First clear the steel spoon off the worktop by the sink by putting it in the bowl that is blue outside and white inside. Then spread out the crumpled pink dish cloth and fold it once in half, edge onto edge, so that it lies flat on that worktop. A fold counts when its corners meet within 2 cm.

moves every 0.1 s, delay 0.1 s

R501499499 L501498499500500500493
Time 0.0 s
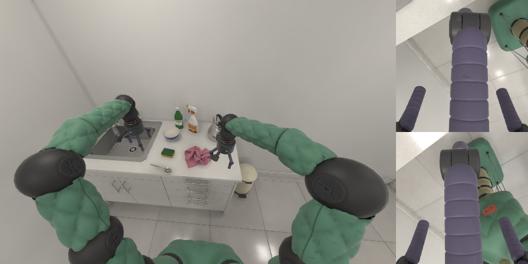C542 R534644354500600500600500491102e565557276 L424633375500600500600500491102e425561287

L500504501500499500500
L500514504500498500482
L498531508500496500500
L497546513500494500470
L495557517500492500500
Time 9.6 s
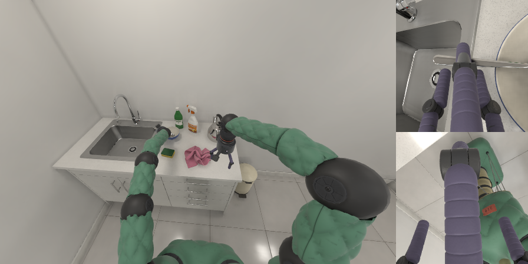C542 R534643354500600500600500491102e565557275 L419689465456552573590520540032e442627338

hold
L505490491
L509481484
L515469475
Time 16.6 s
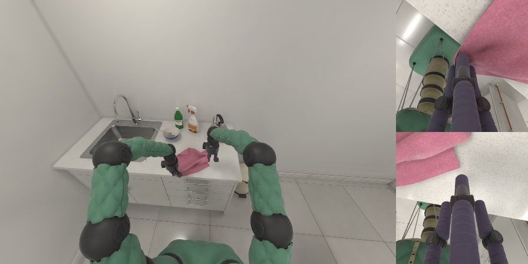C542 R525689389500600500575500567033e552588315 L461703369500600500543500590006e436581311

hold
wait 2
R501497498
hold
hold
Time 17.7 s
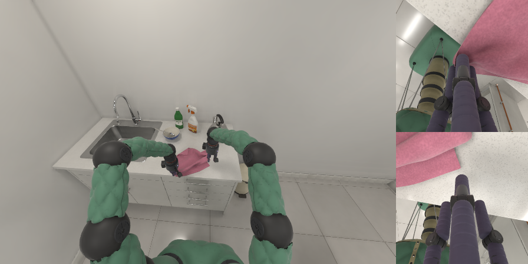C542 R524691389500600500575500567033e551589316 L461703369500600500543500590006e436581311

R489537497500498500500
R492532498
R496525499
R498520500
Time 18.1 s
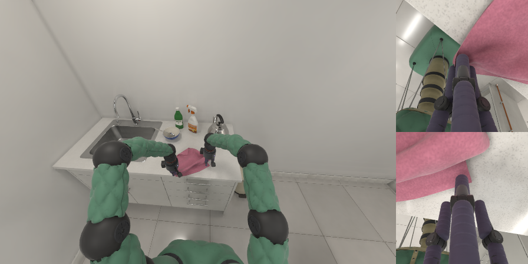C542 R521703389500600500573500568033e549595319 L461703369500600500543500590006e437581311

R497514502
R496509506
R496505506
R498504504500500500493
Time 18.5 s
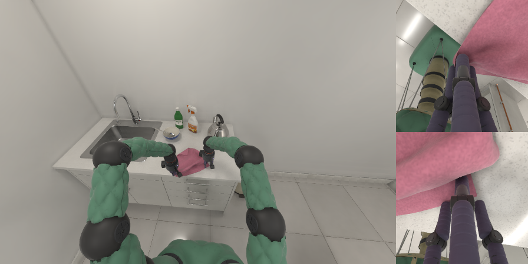C542 R520709390500600500573500568033e548599321 L461703369500600500543500590006e436581311

R500502501 L502498500
R500502499500501500490 L504498501
R501501498500502500490 L506498502
R501501498500503500490 L507498502
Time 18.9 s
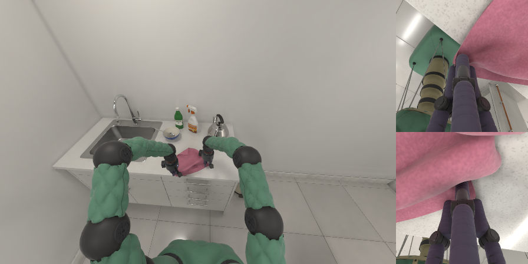C542 R519710391500600500573500568023e547601323 L461703370500600500543500590006e437581311

R501501498500503500500 L507498503
R501502498500503500493 L507498503
R501502498500503500493
R501502498500503500500
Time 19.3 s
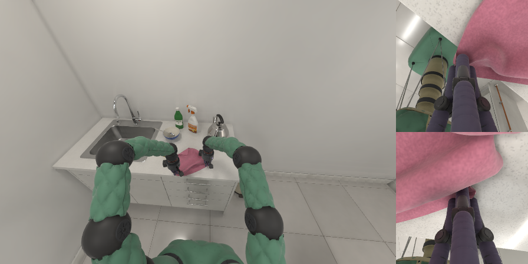C542 R519710391500600500575500566007e547601322 L463703371500600500543500590006e438581312

hold
L501499499
hold
hold
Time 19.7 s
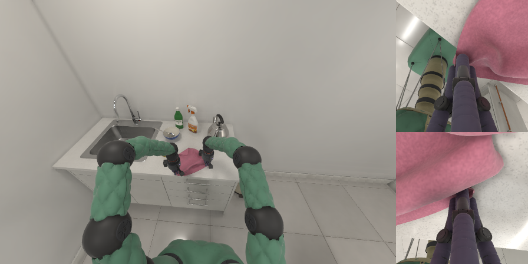C542 R519710392500600501577500564007e547601323 L464703371500600500543500590006e438581313

hold
R502492496499501500500 L501491498500501500500
R502481494499502500500 L501483498500502500500
R504463491500504500500 L502470497500505500500
R505447489500505500500 L503459496500507500500
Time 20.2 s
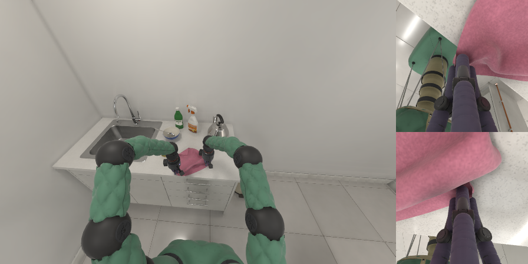C542 R519707390500600500578500563007e547600321 L464701371500600500545500590006e438580311

R506437487500505500500 L504451495500508500500
R507435485500505500500 L505447494500509501500
R509435483500507500500 L505446494500509501500
R509435480500509500500 L506443494500510500500
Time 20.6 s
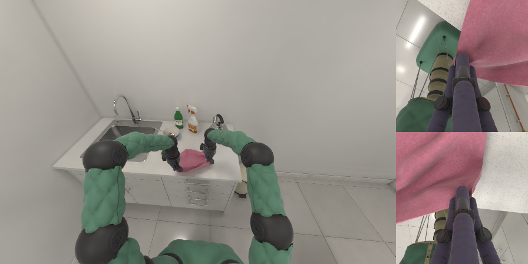C542 R521688387500600500581500558007e550588315 L465685370500600500553500585006e438573305

R510435478499511500500 L506442493500510500500
R511436475499512500500 L507441492500511500500
R512437474499512500500 L507441491499512500500
R513438472499513500500 L508441491499512500500
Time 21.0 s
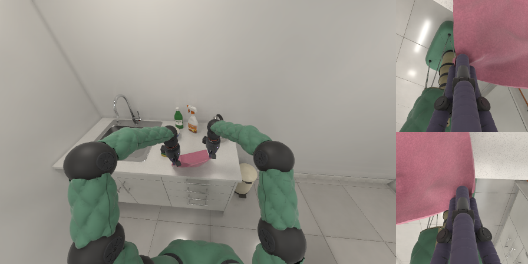C542 R524667380500600501588500548007e553575304 L467667368500600501562500578006e438566296

R515441468499514500500 L509443489499513500500
R517447463499515500500 L510448488500513500500
R520463455500514500500 L513463486500513500500
R522480450500513500500 L514480485500511500500
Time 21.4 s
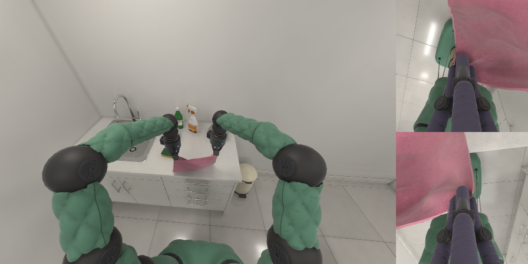C542 R528648369500600500594500533007e558565292 L470649365500600500573500568006e437560288

R520496455499510500500 L513495486499509500500
R516503465499507500500 L510503489500507500500
R509504480499504500500
L502502497500502500500
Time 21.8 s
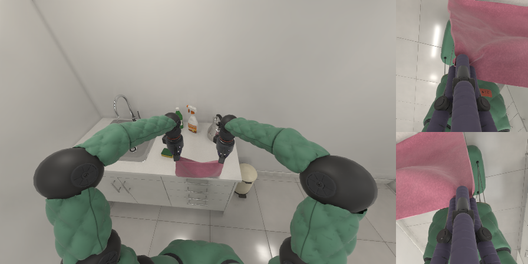C542 R534647356500600500597500523007e564559279 L473646361500600500580500560006e438559285

hold
hold
hold
hold
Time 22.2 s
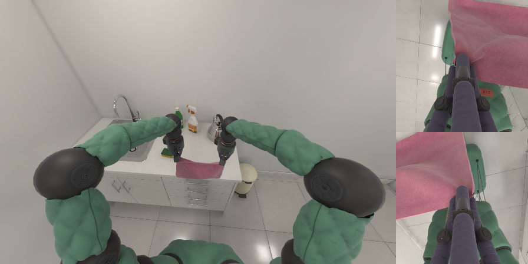C542 R535647355500600500598500522007e565558277 L474647361500600500580500560006e438559285

hold
hold
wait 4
R500508495 L499508495
R501519493 L499519493
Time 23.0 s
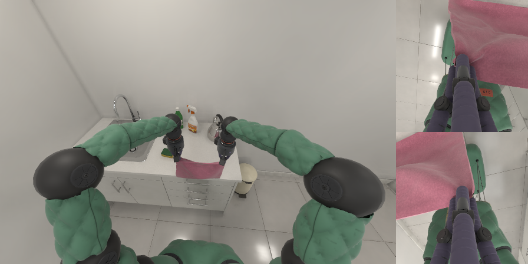C542 R535647355500600500598500522007e565558277 L474647361500600500580500560006e438559285

R502534493 L498534494
R503542499 L498542501
R503544515502500500500 L500543516502501500500
R504539532503500500500 L502539533503500500500
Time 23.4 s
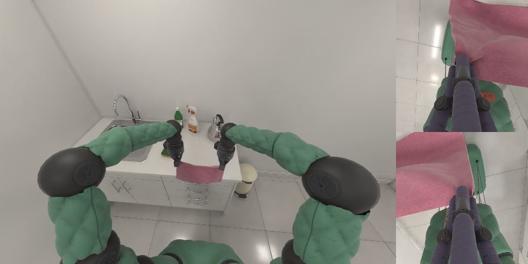C542 R535656354500600500598500522007e565560279 L473656360500600500580500560006e438560287

R504533546505500499500 L503532546505500500500
R505528552505501499500 L504528552505500500500
R505526554505500499500 L504526554505500500500
R505524554505500500500 L504525554505500499500
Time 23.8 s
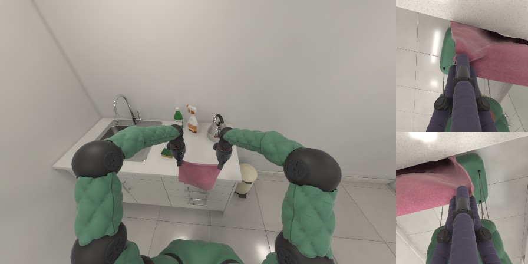C542 R536669366500600503598499522007e563567291 L474669372500600503580498560006e441567299

R505524555506500500500 L504524555506500499500
R505524555507500500500 L504524555507500499500
R505524556508500499500 L505523555508501500500
R505523556509500499500 L505523556509500500500
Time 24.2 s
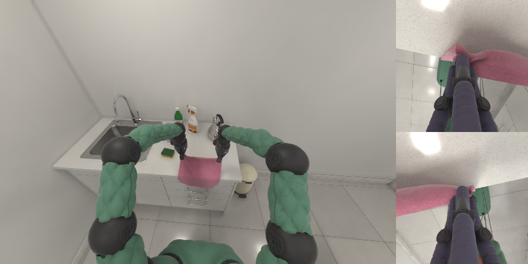C542 R538678384500600508598498522007e561577303 L476678390501600508580494560006e446577312

R505523556509500499500 L504522556510500500500
R504523556510500499500 L504523556510500499500
R504522555509500499500 L504522554509500499500
R505522553508500499500 L504523552508500500500
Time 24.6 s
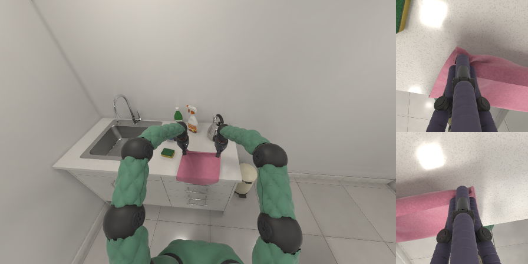C542 R540686402501599517598495522007e558589314 L477686409502598517580488559006e450589322

R505523550507500499500 L504522551507500500500
R505523548506500500500 L504523548506500500500
R504521541505500500500 L504520541505500500500
R503517534 L503517533504500500500
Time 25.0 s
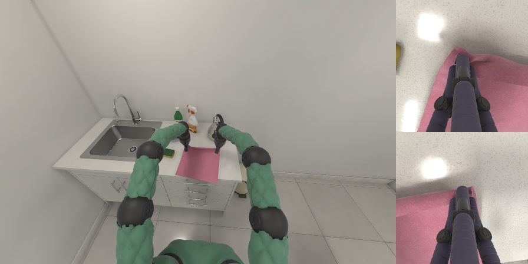C542 R542695420502597524597493521007e555604323 L479694426502597524580484558006e455604331

R502513525 L502513526
R501510519 L501510520
R501506512 L501507512
hold
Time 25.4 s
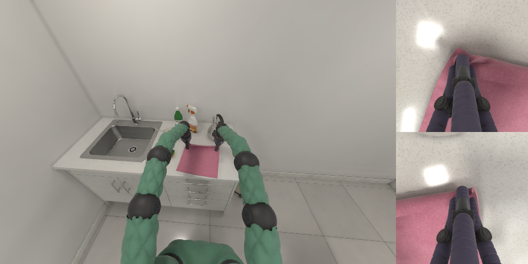C543 R543700430502596526597492521007e552618329 L480700436502596527580482557006e459617337

hold
hold
L500498498501500500500
R500499498501500500500
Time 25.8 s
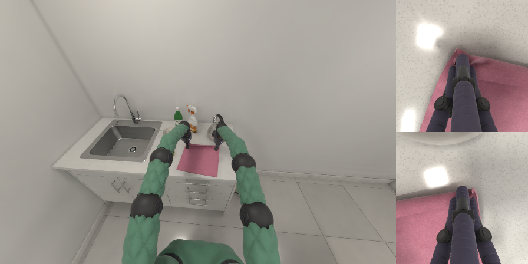C543 R543701432502596527597492521007e551622330 L480701438502596527580482557006e460620338

hold
hold
hold
hold
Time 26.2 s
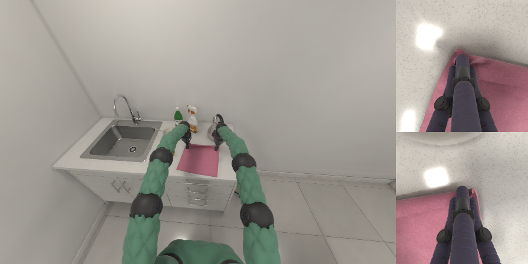C543 R543702432502596527597492521007e551621330 L480702438502596527580482557006e460620337

hold
L500498497
hold
hold
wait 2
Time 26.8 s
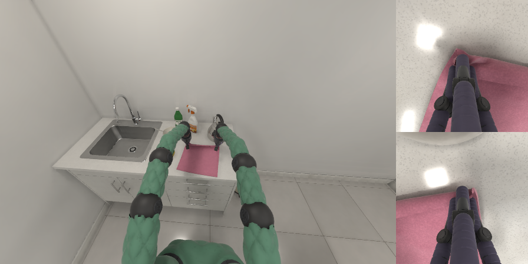C543 R543701432502596527597492521007e551621330 L480701438502596527580482557006e460620337

R499491491499505501500 L500494497499504501500
R498483484498509502500 L499489494498508502500
R496472472496511502500 L498480486496510503500
R495465462496509502500 L497472477496509503500
R493463454495505502500 L495466468496506502500
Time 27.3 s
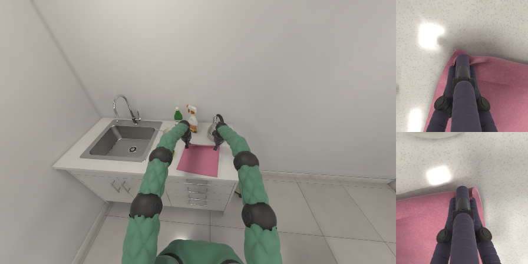C543 R542698428502597526599494514006e552615327 L480699436503597525584484552006e460618337

R492464450496503501500 L494464462496503501500
R491469447495501501500 L493465456496501501500
R490474446 L492470452496500501500
R490483444495500501500 L491479448496500500500
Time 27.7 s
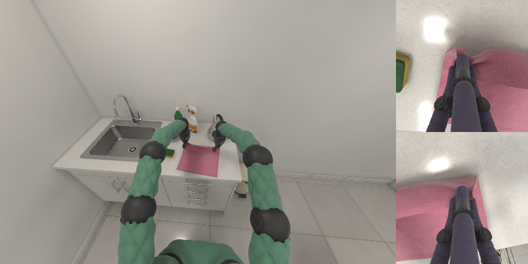C542 R539686413502598521600496509006e555596319 L478688426502598521587488548006e455602331

R489493442495500500500e507465476 L489489445496500500500
R488505442495500500500 L489502444495500500500
R489516444495500500500 L488513445495500501500
R490523451 L490521451495500500500
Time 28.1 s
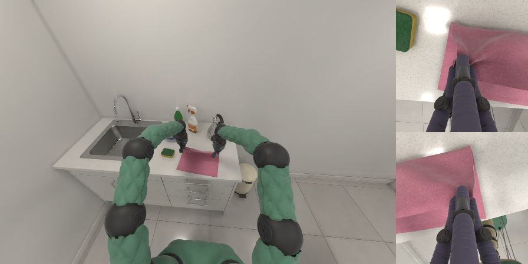C542 R535683395502599517600497509007e558582310 L475683409502598517587490549006e448588322

R492525458496500501500 L492525459496500500500
R493527467 L494527467497500500500
R495528474497500500500 L496528474497500501500e496503504
R497530480497500500500 L496529481497500501500
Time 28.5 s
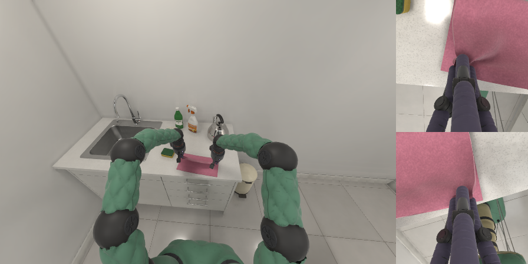C542 R532691381501599513600498509007e559579307 L472691395501599513587492549006e444584317

R498530485497500500500 L498530485497500500500
R498530489 L498529489497501500500
R499526492498500501500 L499526491
R499517494 L499517494
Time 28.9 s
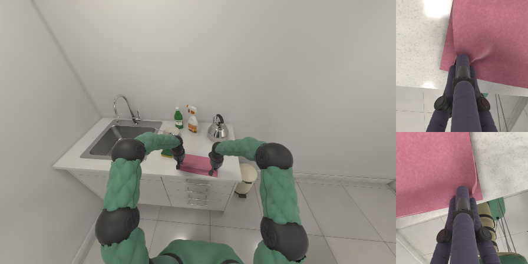C542 R531702375501600510600498509007e558583309 L470702389501600510587494549006e443586319

hold
R500501498
L500498499
hold
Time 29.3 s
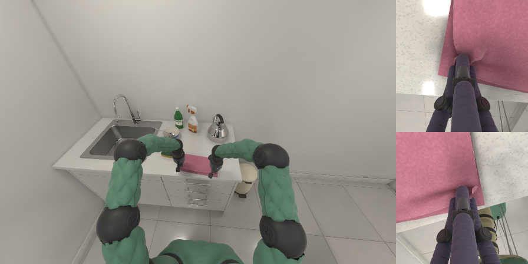C542 R531706374500600509600499509007e558585311 L470707388501600509587495549006e443589321

hold
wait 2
R501499500
L501498500
hold
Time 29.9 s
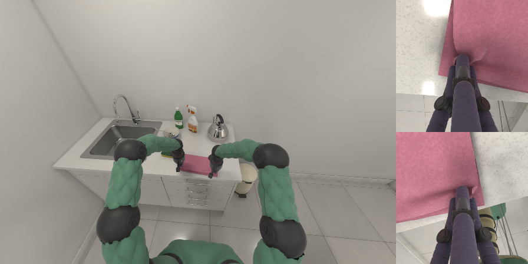C542 R531706374500600509600499510007e558585311 L470706388501600509587495549006e443589321

hold
L500499499
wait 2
R499498496 L500498497
R499498494 L499498495
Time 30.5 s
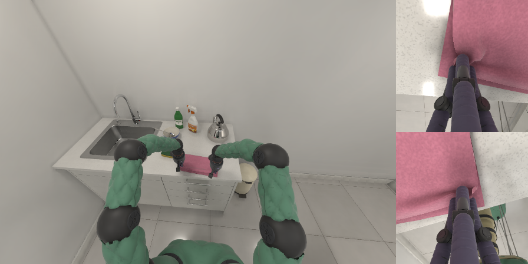C542 R531707375500600509600499509007e558585311 L470707388501600509587495549006e444589321

R499498492 L499498494
R499499493 L499498494
R499499495
R500499497 L500499497
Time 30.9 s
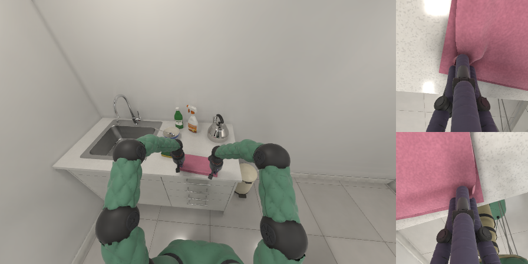C542 R530706373500600509600499510007e558585310 L470706387501600509587495549006e443588320

hold
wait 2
R500497498500500500512 L500496499500500500513
R500494498500500500523 L500494498500500500524
R500491496 L500491496
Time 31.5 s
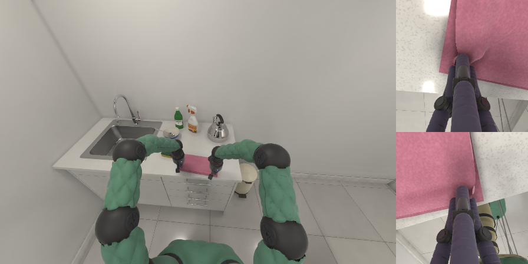C542 R530706372500600509600499510007e558584310 L470707387501600509587495549006e443588320

R499489493 L499489493
R498485487 L498484488
R498480483 L496480483
R501474481 L492474482
